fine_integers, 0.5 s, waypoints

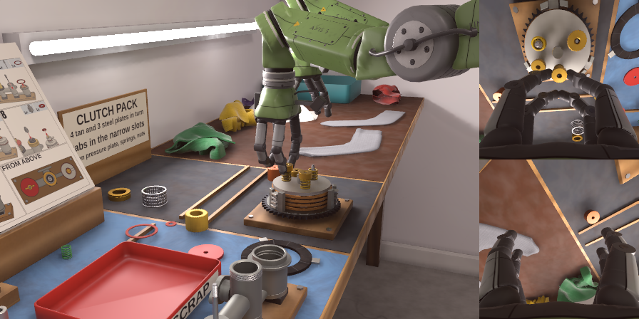R 416 -336 141, 0 0 -100, 63 78 0, 126, tips 18 -74 147, 18 74 146, -18 74 146, -18 -74 147. L 418 -66 101, 0 0 -100, 25 97 0, 17, tips 18 17 146, 18 -17 146, -18 -6 142, -18 5 142. Base. Camera 247 833 391, 25 -92 -29, -96 -26 -1
41565,-33643,14094,10467,29609,9,12610,1796,-7449,14688,1842,7419,14634,-1842,7378,14644,-1842,-7399,14671,41850,-6575,10126,-4000,-31145,-46,1731,1819,1652,14650,1842,-1679,14630,-1842,-577,14209,-1842,546,14197,0,0,0

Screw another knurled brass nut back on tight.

41560,-33648,14093,10466,29609,5,12610,1803,-7439,14692,1842,7411,14640,-1842,7313,14700,-1842,-7380,14690,40345,-7851,10133,-20479,-23723,41,235,1825,-30,13939,1842,597,13679,-1842,423,13739,-1842,-440,13731,1,3,0
